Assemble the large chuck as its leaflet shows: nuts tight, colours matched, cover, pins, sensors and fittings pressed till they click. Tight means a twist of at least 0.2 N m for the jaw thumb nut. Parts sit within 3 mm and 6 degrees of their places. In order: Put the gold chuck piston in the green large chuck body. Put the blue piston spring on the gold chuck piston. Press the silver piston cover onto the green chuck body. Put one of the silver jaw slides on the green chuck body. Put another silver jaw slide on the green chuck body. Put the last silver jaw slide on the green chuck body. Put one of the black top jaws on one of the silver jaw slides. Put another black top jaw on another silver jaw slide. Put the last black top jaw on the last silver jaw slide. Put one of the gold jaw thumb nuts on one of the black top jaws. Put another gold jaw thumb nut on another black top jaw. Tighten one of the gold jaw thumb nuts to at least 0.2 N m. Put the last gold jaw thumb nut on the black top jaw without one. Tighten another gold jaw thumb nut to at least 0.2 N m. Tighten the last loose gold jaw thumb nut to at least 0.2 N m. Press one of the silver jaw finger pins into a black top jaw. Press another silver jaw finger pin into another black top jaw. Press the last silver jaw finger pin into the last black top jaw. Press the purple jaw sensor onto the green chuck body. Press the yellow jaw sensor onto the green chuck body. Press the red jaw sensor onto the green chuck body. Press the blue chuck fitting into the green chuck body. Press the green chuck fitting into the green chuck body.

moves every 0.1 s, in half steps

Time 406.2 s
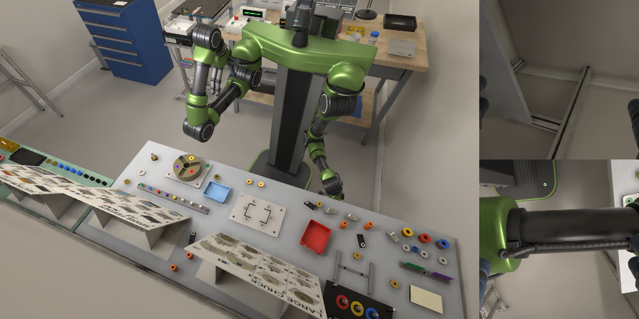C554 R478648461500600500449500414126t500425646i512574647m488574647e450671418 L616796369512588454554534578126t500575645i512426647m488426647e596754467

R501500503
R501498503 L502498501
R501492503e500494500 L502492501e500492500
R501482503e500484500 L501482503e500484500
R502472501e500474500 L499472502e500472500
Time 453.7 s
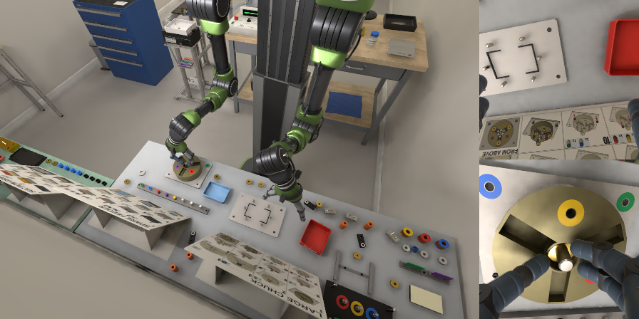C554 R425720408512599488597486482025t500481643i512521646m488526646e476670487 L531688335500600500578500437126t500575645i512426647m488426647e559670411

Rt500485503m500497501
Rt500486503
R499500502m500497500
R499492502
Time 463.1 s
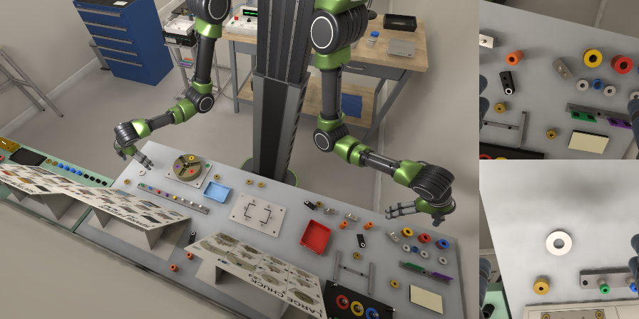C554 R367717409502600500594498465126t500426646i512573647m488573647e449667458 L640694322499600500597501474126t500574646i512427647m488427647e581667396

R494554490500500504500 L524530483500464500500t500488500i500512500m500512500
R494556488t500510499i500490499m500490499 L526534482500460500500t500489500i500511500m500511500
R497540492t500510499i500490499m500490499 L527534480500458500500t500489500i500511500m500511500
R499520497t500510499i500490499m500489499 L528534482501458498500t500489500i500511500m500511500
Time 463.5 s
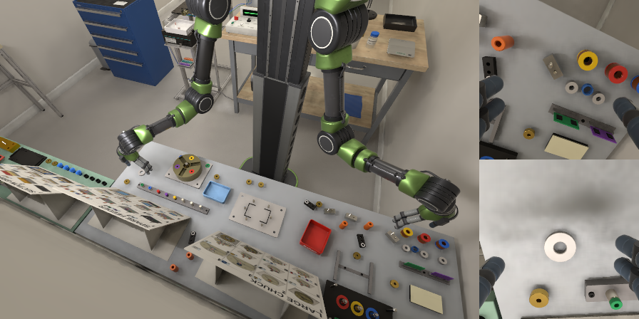C554 R366726407500600500593500464100t500441646i512558647m488558647e448666457 L644700318499600500600501496100t500559646i512442647m488442647e584665391

Rt500511500i500489500m500488500 L528532482501458498500t500489500i500511500m500511500
Rt500512498i500488498m500487497 L528534482501458498500t500489500i500511500m500511500
Rt500513494i500487494m500487493 L526534482498458499500t500489500i500511500m500511500
R499500502t500513489i500487489m500487487 L526534482498460499500t500489500i500511500m500511500
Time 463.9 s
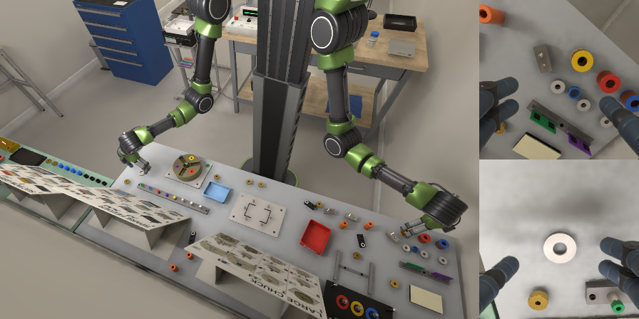C554 R366726406500600500594500465070t500456643i512543644m488542643e448666457 L649706315499600500598500520072t500545646i512456647m488456647e588661384

Rt500507495i500496499m500498500 L526534482500460500500t500489500i500512500m500512500
Rt500507499i500496499m500496500 L526534482500460500500t500488500i500512500m500512500
Rt500503495i500497495m500498496 L526532482500458500500t500499500i500501500m500501500
Rt500504498i500496497m500495496 L526532482498458499500t500492498i500506499m500506499
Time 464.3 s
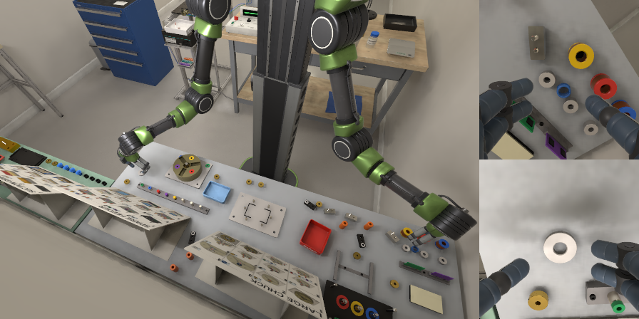C554 R366727406500600500594500465052t500466637i512535639m488535639e448666457 L654712311499600500591501542049t500534646i512468647m488468647e592656377

Rt500508497i500494498m500493497 L526532482500458500500t500496500m500504500
Rt500499499i500502500m500502500 L524530483500462500500t500493499m500505499
Rt500501498i500498498m500499499 L517520488500472500500t500486496i500512497m500512497
Rt500496497i500502496m500502496 Lt500497499i500502500m500503499
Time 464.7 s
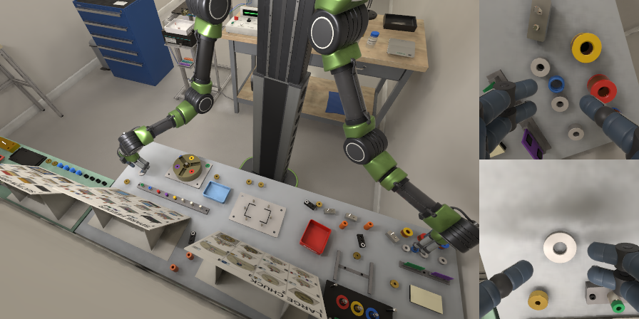C554 R366727406500600500594500465047t500468634i512533636m488532636e448666457 L658718308499600500579501561035t500526644i512474646m488474646e598649369

Rt500500499i500500499m500500499 Lt500492498i500506499m500507499
Rt500506497i500497499m500496498 L501498503t500506503i500496502m500496502
Rt500500499i500501500m500501500 Lt500506502
Rt500502499i500498499m500498499
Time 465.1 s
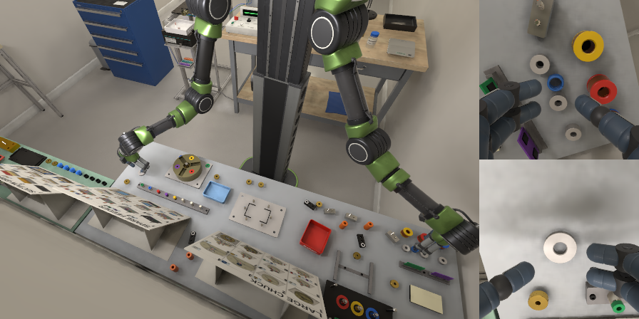C554 R366727406500600500594500465043t500471631i512531634m488530633e448666457 L658718308499600500577501563033t500525645i512475646m488475646e599648368

Rt500495500i500502498m500503499 L499498502
Ri500501498 Lt500501500
Rm500502499
hold
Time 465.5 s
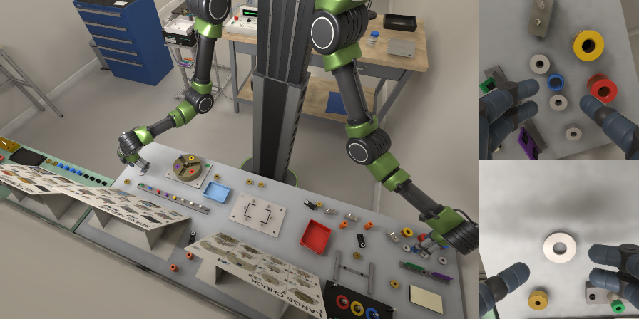C554 R366727406500600500594500465050t500466631i512533632m488533632e448666457 L658718308499600500578501563038t500528645i512473647m488473647e599648368

hold
hold
L499496502501488498500t500496500i500504500m500504500
L500494500501474498500t500495499i500505499m500505499
L500492500498464499500t500497500i500503500m500503500
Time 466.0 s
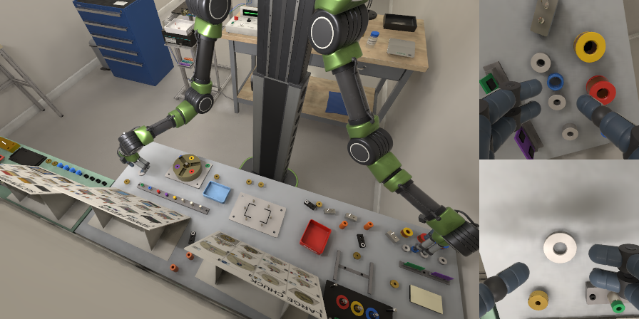C554 R366727406500600500594500465050t500466631i512533632m488533632e448666457 L658718307500600500572500569031t500525645i512477646m488477646e599647367

L498490499498462499500t500494499i500505499m500505499
L500492500500460500500t500488496i500510497m500510497
L501490498500460500500t500501500i500499500m500499500
L500490500500460500500
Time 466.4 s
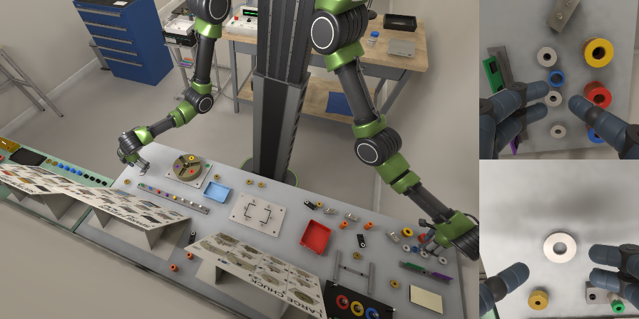C554 R366727406500600500594500465050t500466631i512533632m488533632e448666457 L658717307500600499555500584021t500519644i512481645m488481645e602643364

L498490499500464500500
L500492500500474500500t500503501i500498501m500498501
hold
hold
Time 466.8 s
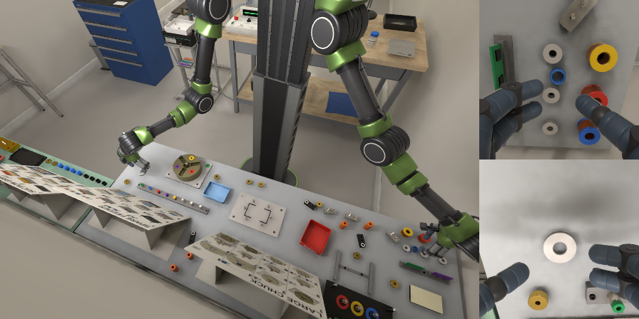C554 R366727406500600500594500465050t500466631i512533632m488533632e448666457 L659716306501600500542500591030t500524645i512477647m488477647e605639361

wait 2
L498500504
R499498502e498508499 L498506504e501508498
Re498520499 L498516504e501518498
Re498532499 L499528502e501530498
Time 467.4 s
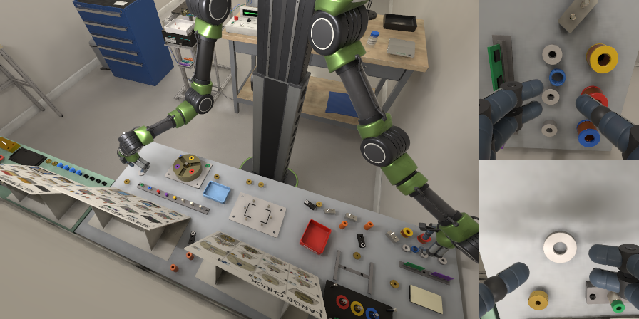C554 R366727406500600500594500465050t500466631i512533632m488533632e448667457 L658717306500600500542500591030t500524645i512477647m488477647e605640361

Re498540499 L499536502e501538498
Re498542499 L499540502e501542498
Re499542497 L499540502e501542498
Re497538496 L498534504e501538498
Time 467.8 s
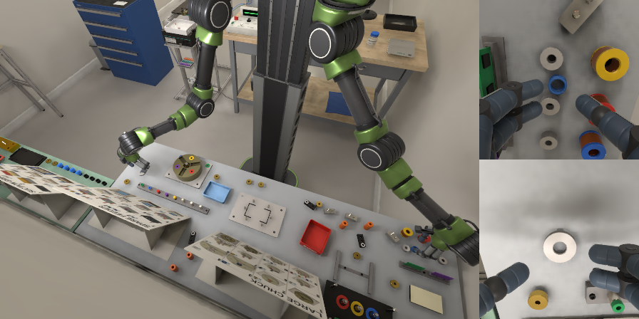C554 R366726406500600500594500465050t500466631i512533632m488533632e448674457 L658724306500600500542500591030t500524645i512477647m488477647e605646360

R500500504e497530496 L498526504e501530498
Re497518496 L500516504e501518498
hold
R499500502
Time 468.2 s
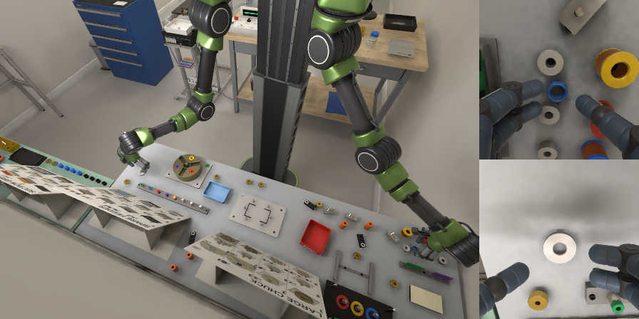C554 R366726406500600500594500465050t500466631i512533632m488533632e448678457 L659728306500600500542500591030t500524645i512477647m488477647e605651361

hold
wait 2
L499500502
L497504501
L497508501
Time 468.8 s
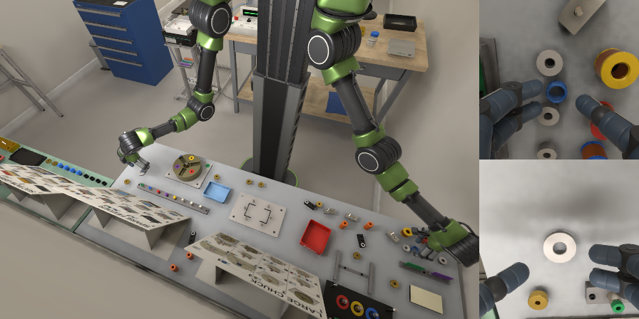C554 R366726406500600500594500465050t500466631i512533632m488533632e448678457 L659728306500600500542500591030t500524645i512477647m488477647e605650360

L499510502
L498510504
L498508504
L499508502
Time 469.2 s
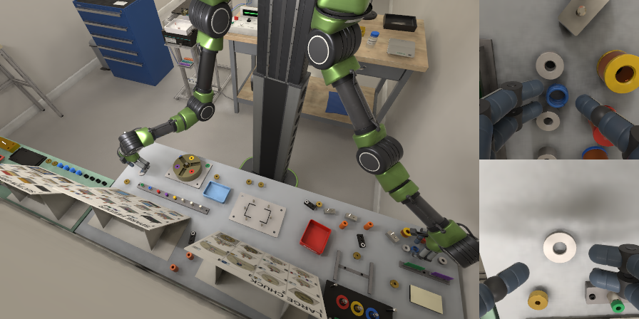C554 R366726406500600500594500465050t500466631i512533632m488533632e448678457 L658730306500600500542500591030t500524645i512477647m488477647e605649360

L499510502
L499510502
L496510503
L497506501
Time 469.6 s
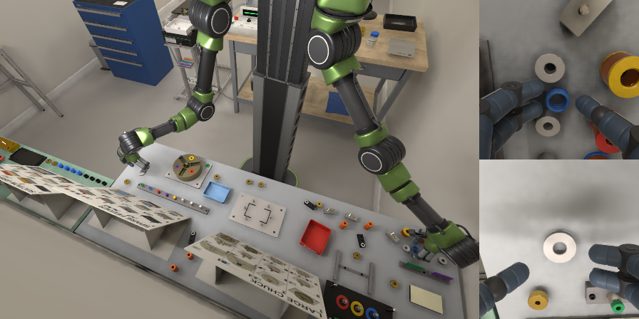C554 R366727406500600500594500465050t500466631i512533632m488533632e448678457 L658732306500600500542500591030t500524645i512477647m488477647e606648359

hold
hold
hold
Li500501500m500501500
Lt500496500i500505500m500505500
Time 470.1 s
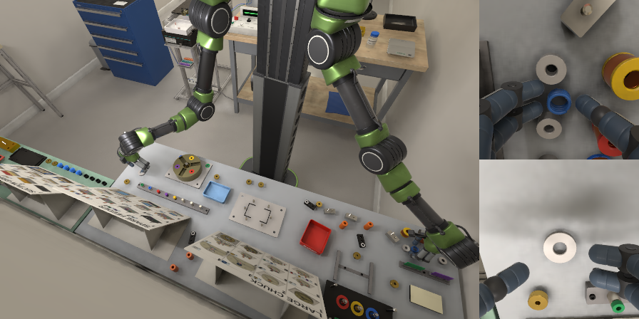C554 R366727406500600500594500465050t500466631i512533632m488533632e448678457 L658733306500600500542500591029t500524645i512478647m488478647e606647358

hold
L500498504t500496500i500505500m500505500
Lt500496500i500505500m500505500
Lt500496500i500505500m500505500
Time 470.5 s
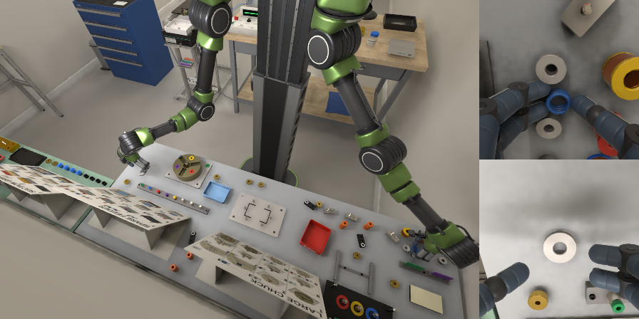C554 R366727406500600500594500465050t500466631i512533632m488533632e448678457 L658733306500600500542500591018t500519645i512484647m488483647e606647358

Lt500496500i500505500m500505500
Lt500501500i500506500m500501500
L498500504i500506500
Lt500498499i500502499m500503499
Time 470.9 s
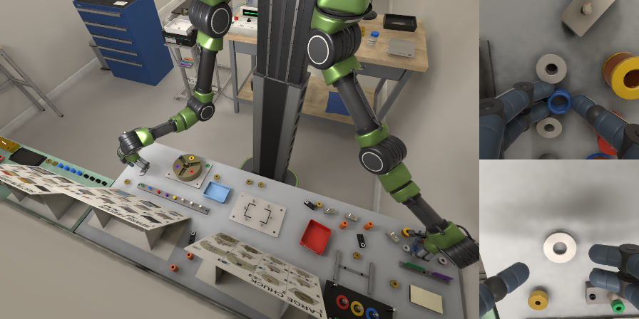C554 R366727406500600500594500465050t500466631i512533632m488533632e448678457 L658733306500600499542500591017t500520646i512487648m488484647e606647358

Lt500493498i500503498m500505498
Lt500491498i500504498m500507498
Li500505498m500506498
hold
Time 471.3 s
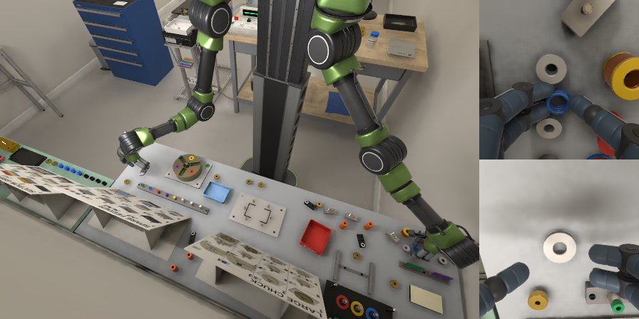C554 R366727406500600500594500465050t500466631i512533632m488533632e448678457 L658733306500600500542500591014t500517645i512487647m488485647e606647358

Lt500494498
L498498504
L498492504
L498484504
L498478504
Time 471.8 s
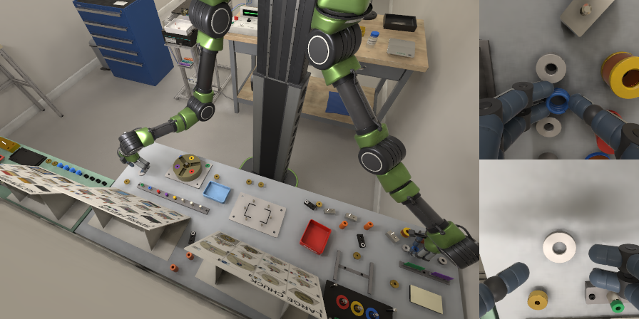C554 R366726406500600500594500465050t500466631i512533632m488533632e448678457 L658732306500600500542500591014t500517645i512487647m488485647e606648359

L498472504
R498500504 L498464504
L501454503t500496499i500504499m500505499
L501446503
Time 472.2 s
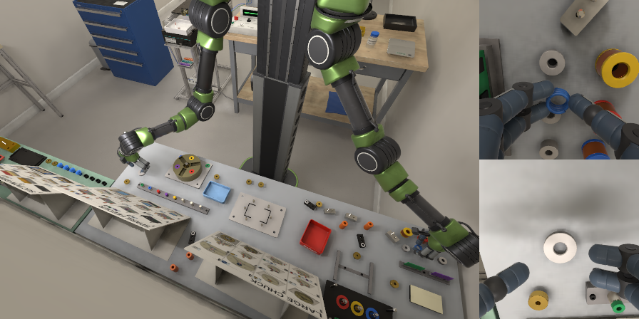C554 R366727406500600500594500465050t500466631i512533632m488533632e448678457 L658726306500600500542500591014t500517645i512487647m488485647e605651361

L493448501500502500500m500505498
L465460494496512498500
L434474486494522495500
L411486482490530493500
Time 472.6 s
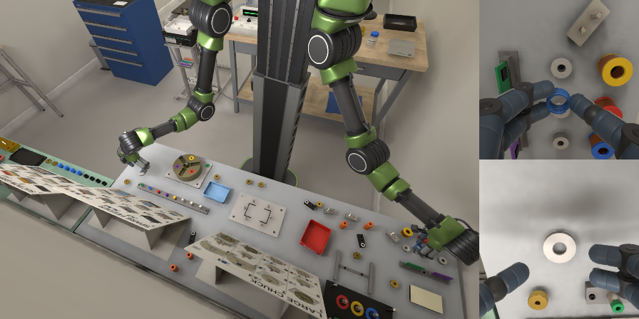C554 R366726406500600500594500465050t500466631i512533632m488533632e448678457 L652720304502600497549501587014t500518646i512487647m488485647e600656364

L402488482488532492500t500495498
L400490486488534492500t500494497m500506498
L398490487488534492500t500493497i500505498
L390490490489538490500t500495498i500504498
